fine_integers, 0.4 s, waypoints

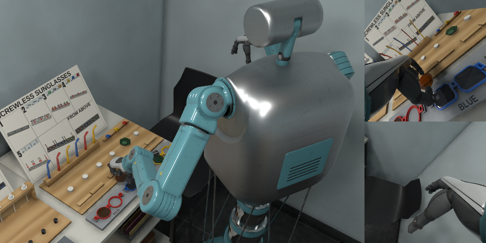R 485 -201 309, 0 0 -100, 100 0 0, 96, tips 15 -12 123, 21 106 124, 4 106 125. L 281 422 38, 3 -1 -100, -87 -50 -2, 24, tips 16 -20 107, 16 -73 107, 6 -44 65. Base. Camera -757 772 1264, 66 -38 -65, -45 -89 7
48535,-20104,30879,-22201,-22215,-8,9600,1502,-1191,12311,2122,10562,12426,404,10615,12531,28069,42195,3785,-27190,15699,-440,2363,1631,-1990,10652,1647,-7341,10735,648,-4366,6507,0,0,0

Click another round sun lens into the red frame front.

48527,-20107,30883,-22210,-22219,3,9600,1501,-1190,12311,2123,10560,12426,403,10614,12531,20930,47103,3447,-27113,15813,-545,886,1656,-2231,10561,1656,-7041,10681,645,-4367,6497,-3,-3,-3
